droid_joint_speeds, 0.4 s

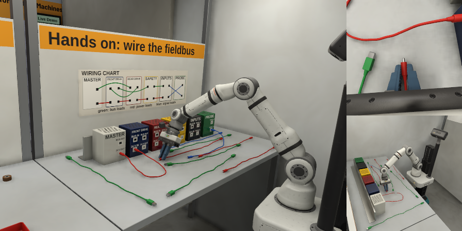R joints -8 36 89 35 53 -97, 657 182 15, 6 47 -88, 99 -11 1, 11. Torso joints 382. Base. Camera -143 1169 510, 59 -78 -21, -79 -61 6

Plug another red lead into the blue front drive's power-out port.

[-0.02, -0.17, 0.02, -0.06, 0.00, 0.35, 1.00, 0.000, 0.000, 0.000, 0.000]
